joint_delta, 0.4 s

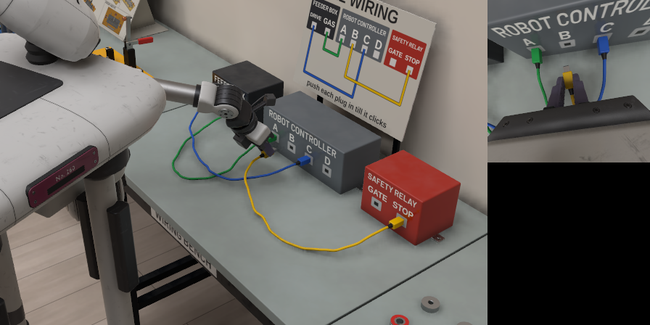R joints -54 101 97 115 112 56 -54, 806 -58 68, 55 -17 -82, -29 -96 0, 17. Torso joints 593. Base. Camera -581 -849 1049, 72 44 -54, 53 -85 0

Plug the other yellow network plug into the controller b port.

R536481510431471468589483 B500500500
